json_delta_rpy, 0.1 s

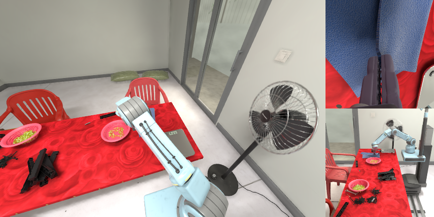R 627 167 50, 6 -51 -86, 13 -85 51, 2. Base. Camera 22 162 678, 74 -21 -63, -27 -96 0

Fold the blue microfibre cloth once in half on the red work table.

{"arm": {"position": {"x": -4.8, "y": 6.6, "z": -1.2}, "rotation": {"roll": -0.3, "pitch": -0.1, "yaw": 2.1}, "grip": 0.00}}
